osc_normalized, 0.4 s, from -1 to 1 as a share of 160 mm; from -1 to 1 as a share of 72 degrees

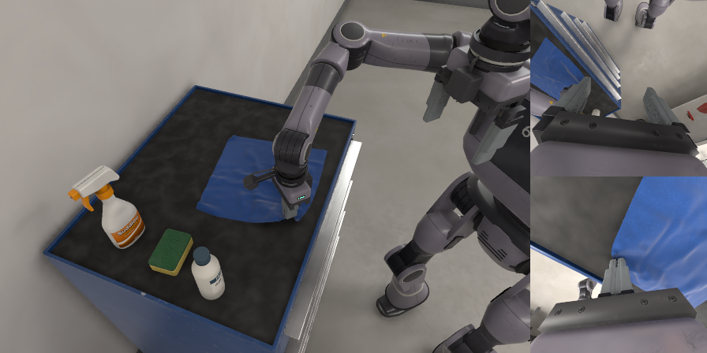R 529 -224 912, 0 1 -100, 2 -100 -1, 2. L 338 -49 1228, 0 0 -100, 0 100 0, 94. Camera 756 213 1595, -24 -62 -75, -92 39 -3

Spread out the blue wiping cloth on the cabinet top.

[0.057, -0.008, -0.111, 0.000, 0.000, 0.000, 0.66, 0.000, -0.001, 0.000, 0.000, 0.000, 0.000, -1.00]
